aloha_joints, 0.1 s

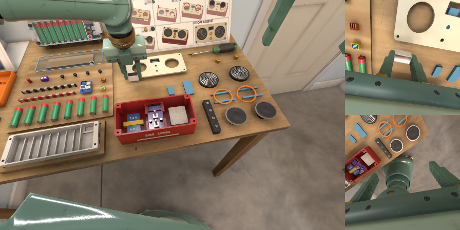R joints 135 38 -95 106 -103 121 -153, 453 -158 288, 0 0 -100, 0 -100 0, 110. L joints 112 38 -111 94 122 -89 99, 553 210 55, 1 0 -100, 33 -94 0, 33. Torso joints 228. Base. Camera 183 12 446, 52 9 -85, 17 -99 0
[1.957, 0.671, -1.930, 1.634, 2.131, -1.554, 1.720, 0.30, 2.365, 0.669, -1.657, 1.847, -1.792, 2.110, -2.672, 1.00, 0.228, 0.000, 0.000, 0.000]

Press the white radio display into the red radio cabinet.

[2.045, 0.670, -1.928, 1.714, 2.213, -1.614, 1.807, 0.00, 2.364, 0.669, -1.658, 1.847, -1.792, 2.109, -2.672, 1.00, 0.228, 0.000, 0.000, 0.000]
